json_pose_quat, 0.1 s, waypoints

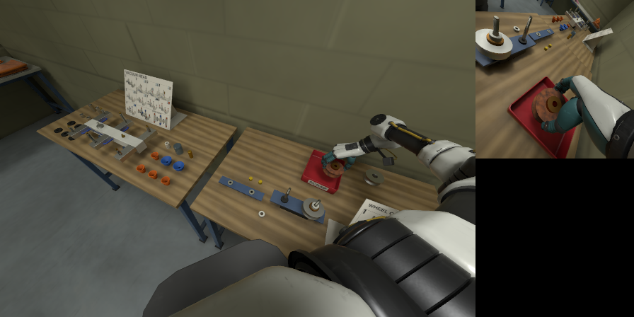R 310 -598 108, 0 0 -100, 60 80 1, 66, tips 16 4 125, 24 87 125, 6 84 126, -11 43 56, -22 42 51. Base. Head -22 50. Camera 67 -35 692, 59 -24 -77, -37 -93 0
{"arm": {"position": [0.310, -0.598, 0.108], "rotation": [0.001, 0.318, 0.948, 0.002], "gripper": 0.066, "thumb": [0.016, 0.004, 0.125], "index": [0.024, 0.087, 0.125], "middle": [0.006, 0.084, 0.126], "ring": [-0.011, 0.043, 0.056], "little": [-0.022, 0.042, 0.051]}, "base": [0.000, 0.000, 0.000], "head": [-0.384, 0.872]}

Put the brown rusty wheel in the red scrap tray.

{"arm": {"position": [0.309, -0.599, 0.110], "rotation": [0.001, 0.322, 0.947, 0.003], "gripper": 0.051, "thumb": [0.018, 0.039, 0.121], "index": [0.022, 0.069, 0.124], "middle": [0.006, 0.067, 0.121], "ring": [-0.011, 0.043, 0.055], "little": [-0.021, 0.041, 0.052]}, "base": [-0.071, -0.056, 0.151], "head": [-0.380, 0.872]}
